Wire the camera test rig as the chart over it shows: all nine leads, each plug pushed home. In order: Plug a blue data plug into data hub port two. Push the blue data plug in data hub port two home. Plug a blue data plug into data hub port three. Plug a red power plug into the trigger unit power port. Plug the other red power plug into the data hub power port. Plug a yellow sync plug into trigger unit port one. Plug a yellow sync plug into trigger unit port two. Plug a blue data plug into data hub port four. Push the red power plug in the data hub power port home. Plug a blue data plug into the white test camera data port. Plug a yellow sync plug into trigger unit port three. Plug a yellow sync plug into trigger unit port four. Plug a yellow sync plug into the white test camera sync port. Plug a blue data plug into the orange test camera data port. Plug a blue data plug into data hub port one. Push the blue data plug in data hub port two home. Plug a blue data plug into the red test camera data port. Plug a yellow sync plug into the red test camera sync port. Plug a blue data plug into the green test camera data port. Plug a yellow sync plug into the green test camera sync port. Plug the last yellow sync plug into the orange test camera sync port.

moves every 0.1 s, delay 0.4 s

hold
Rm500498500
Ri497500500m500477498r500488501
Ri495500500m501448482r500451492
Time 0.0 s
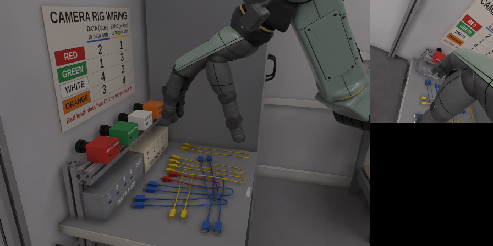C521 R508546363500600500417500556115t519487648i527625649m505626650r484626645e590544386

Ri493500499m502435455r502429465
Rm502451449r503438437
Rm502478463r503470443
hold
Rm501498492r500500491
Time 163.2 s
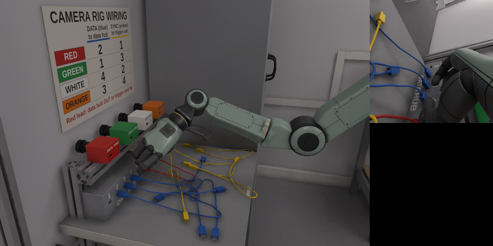C521 R470611437442581502467479408016t522530629i523578631m508552588r487548578e592589448

R514498513483528499500
R513499512484526499500
R512499511486525500500
R512500511487525500500
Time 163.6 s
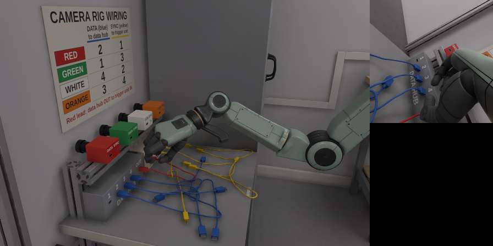C521 R478607442445584503435460435011t522535629i523578630m508553589r487548579e605600446

R513499511486525499500
R513499510486525499500
R513500511487525499500
R513501511487525499500
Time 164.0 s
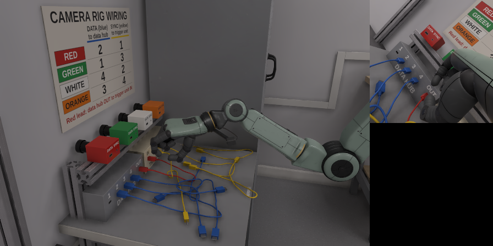C521 R484606447448585503416450477011t522535629i523578630m508553589r487548579e615607442

R513500511487526499500
R513499512487528499500
R514500512486529499500
R514500512486529499500
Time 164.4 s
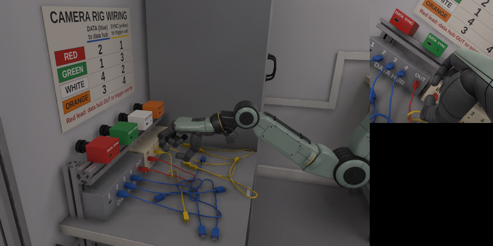C521 R490606452451587503415451521011t522535629i523578630m508553589r487548579e621610438

R514501513487529498500
R514502513487529498500
R514504513487530498500
R514505512487530498500
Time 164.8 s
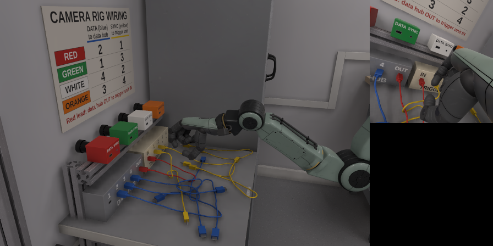C521 R496607458453588504433461563011t522535629i523578630m508553589r487548579e622610435

R513509511487528498500
R512512511489526499500
R509518508493519499500
R505522505496511498500
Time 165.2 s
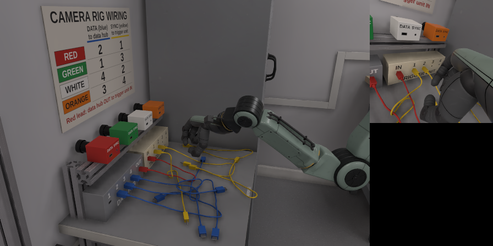C521 R503608464456590505468479592011t522535629i523578630m508553589r487548579e616607433

R502515502498505498500
hold
hold
hold
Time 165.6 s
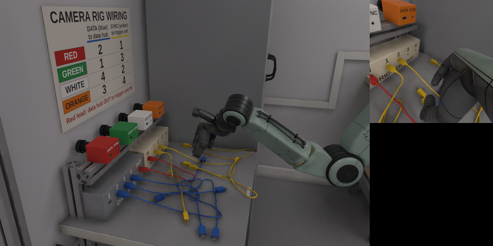C521 R508613468459591506504495600011t522535629i523578630m508553589r487548579e611605433

R487487492497503503500t500499500i500498500
R473476484495507506500t500501500i500499500
R466476481495508507500t501504498i501494498m500500499r500500499
R466484479494508507500t500501500i500499500m499500501r500500501
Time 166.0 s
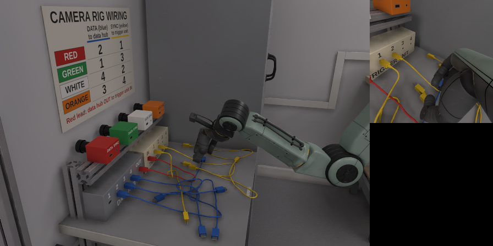C521 R509617469461592506509497600011t522535629i523578630m508553589r487548579e610604433

R465493479493508508500i500499500r500500501
R464502479493509508500t500507498i501494498m500500498r500500498
R464511479493508508500t500501500i500501500m500500501r500501500
R466516481493507507500r500501500
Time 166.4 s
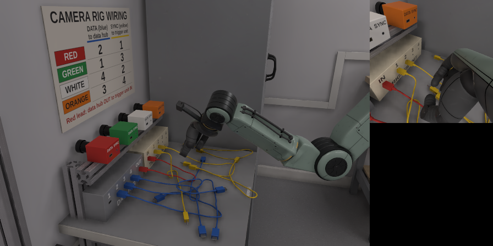C521 R497609462454588505519505598008t523537628i524574630m508553589r487548579e601598431

R470517488495505505500m500500502r500500501
R475514495497502503500
R481513499
R487512500499500501500
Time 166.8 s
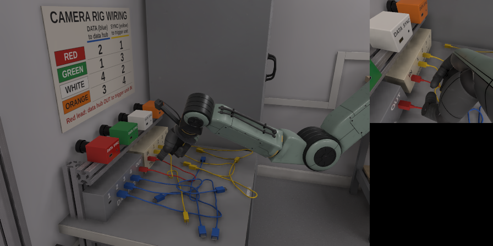C521 R481611452444583502530518594003t523540627i524573629m508553589r487549579e589589427

R492512500
R495511499
R498506499
hold
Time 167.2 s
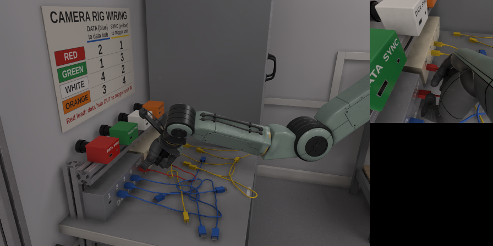C521 R470617450441581502533522592007t522538628i524576630m508553590r487548580e582581426

hold
hold
Rt500504501i500497501
Rt500505501i500496501
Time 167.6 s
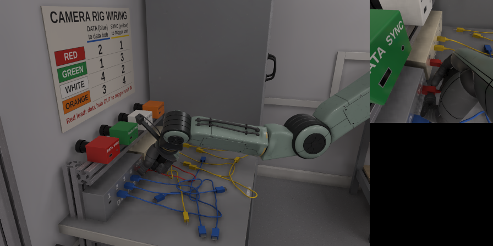C521 R468621450441581501533523592007t522538628i524576630m508553590r487548579e580579426

Rt500505500i501495500
Ri501495500
Rt500498500i501495500
Rt500503498i500495498m500500499
Rt501514493i502486492m500500496r500500497
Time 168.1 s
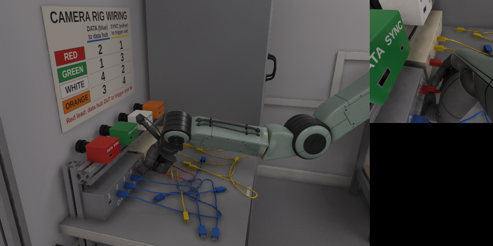C521 R468620450441581501533523592004t522540629i524574631m508553590r487548579e581579426

Rt503524487i504479486r500500496
Rt503525485i505478485m500500496
Ri505477485m500500496r500500497
Rm500500496r500500497
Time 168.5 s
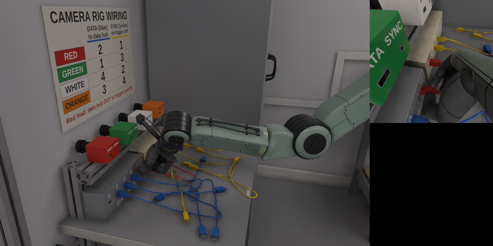C521 R468620450441581501533523592001t522540629i525569631m508553590r487548579e581579426

Rt504525485m500500496r500500497
Rm500500496r500501497
R498500500500501499500m500500496r500501497
R497499498500504498500
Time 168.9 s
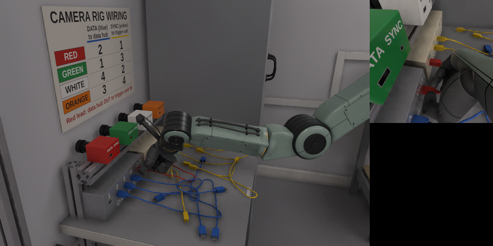C521 R468621450441581501533523592000t522542629i525569631m508553585r487549575e581579426

R495498498500504499500m500500497r500501497
R492498499
R491498500i505476484m500501498r500501498
R489498500500500500500
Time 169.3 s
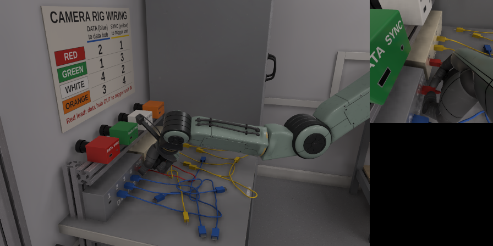C521 R468621450442581502534523591000t522542629i525569631m508553580r487549572e580578426

R489498500t505525485m500501499r500501499
R490498500
hold
hold
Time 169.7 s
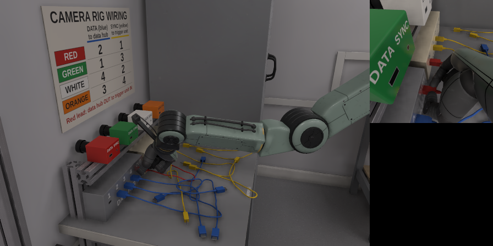C521 R467620449443582504538522590000t521543628i524570631m508553577r487550569e577574425

R496500500t507523486
R500501500t506517491i504481488m500499503r500499502
R502501500t504504497i501495495m500499507r500497507
R503501500t503495500i499504498m500497510r500499509
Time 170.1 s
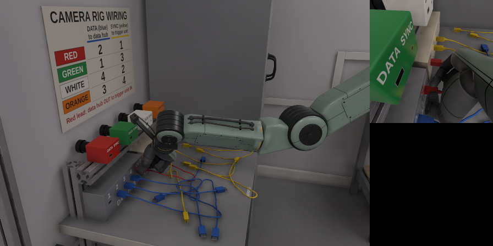C521 R467620449443582504538522590000t518544628i524570632m508554576r487551568e576572425

Rt503493501i499506499m500499509r500500508
R502499500t502493501i499507500m500498505r500499506
R502496501i499504500m500500503
R503494501t500499500i500501500m500501502r500499502
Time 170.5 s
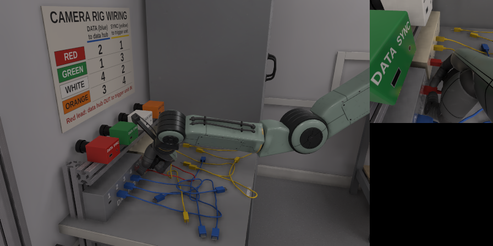C521 R467620449442582504538522590000t520543628i524570631m508553580r487549572e577574425

R507490501i500499500m500502502
R513486500t500501500
R521483502500501498500
R528483506501503496500
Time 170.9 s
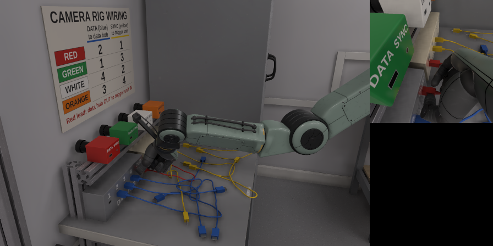C521 R468619450443582504538522590009t522536628i523577630m508551588r487548579e578575425

R533482513502505493500
R537484519503506490500
R539490523503508488500
R538496523503508488500
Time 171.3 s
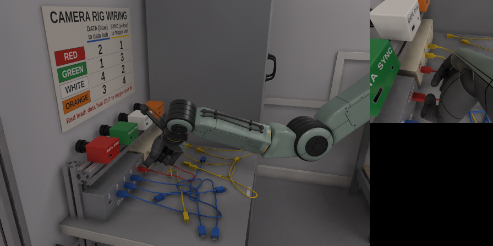C521 R475613450444583505539521590008t522537628i524576630m508553589r487548580e582580425

R523499514502505492500
R508501505
hold
R500500500
